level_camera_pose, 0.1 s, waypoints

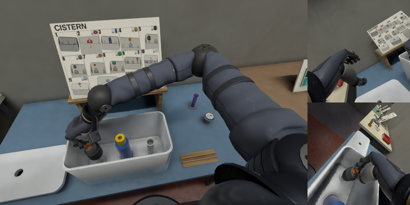R -237 470 211, 1 100 -4, -98 0 -17, 7, tips 15 34 124, 24 54 126, 7 57 125, -10 42 57, -22 42 52. L -508 304 97, 12 81 58, 9 57 -81, 65, tips 15 -6 124, 21 -86 126, 4 -87 126, -13 -87 122, -27 -87 110. Base. Head -26 49. Camera 667, 0 76 65, 100 0 0
R441618303501600496402500483007t500500500i500500500m500500500r500500500l500500500 L373576274512581558509557419065t500500500i500500500m500500500r500500500l500500500 B500500500 E500500

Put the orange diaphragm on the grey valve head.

R441618303501600496402500482016t500495500i500505500m500504499 Ll500498499 E501500
